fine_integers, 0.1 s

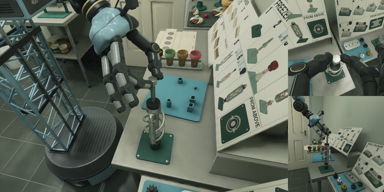R 608 -348 324, 63 -36 -69, -49 -87 1, 14, tips 0 -19 175, 30 95 176, 0 18 178, -30 95 176. Camera 655 -671 588, -15 69 -71, 99 13 -8
60782,-34784,32444,26256,-6862,11192,1391,0,-1887,17498,3034,9456,17619,0,1834,17752,-3034,9469,17614

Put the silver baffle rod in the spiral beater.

60778,-34746,28630,26236,-6876,11216,0,0,823,16172,3034,9420,17634,0,-2383,15355,-3034,9455,17619
